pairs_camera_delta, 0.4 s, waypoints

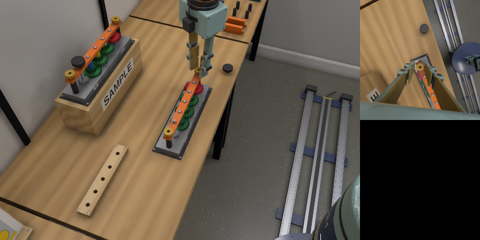R 63 -177 1122, 0 62 78, 63 61 -48, 38. Camera 878, 0 -62 -78

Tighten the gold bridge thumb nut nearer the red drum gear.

position x=+0 y=-1 z=+0 rotation rx=+0.1 ry=-24.0 rz=-29.9
